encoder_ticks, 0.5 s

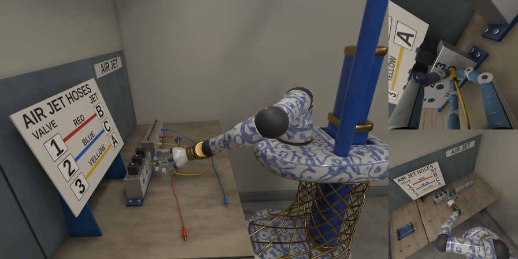R joints -61 82 -55 117 15 -55 -122, 670 84 63, 97 1 -25, -25 -1 -97, 14, tips 0 -15 145, 14 10 146, -11 8 146. Torso joints 508. Base. Camera 447 884 572, 5 -91 -41, -100 -3 -6
1357,2980,1418,3376,2221,1425,655,14,0,-15,145,14,10,146,-11,8,146,508,0,0,2048

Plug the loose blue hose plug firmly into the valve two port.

1347,2977,1419,3394,2223,1416,656,28,0,-22,147,19,11,147,-18,12,146,508,0,0,2048
